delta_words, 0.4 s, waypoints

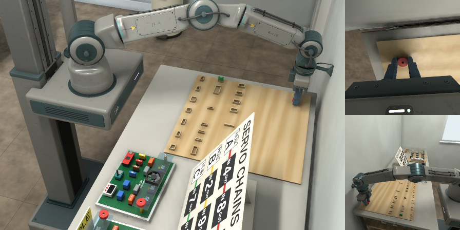R 438 962 1148, 0 100 0, -30 0 -96, 24. Base. Camera 1835, 0 67 74, 100 0 0

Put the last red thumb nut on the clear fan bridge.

R up 8 cw 1 tipright 1 close 24 B500500500
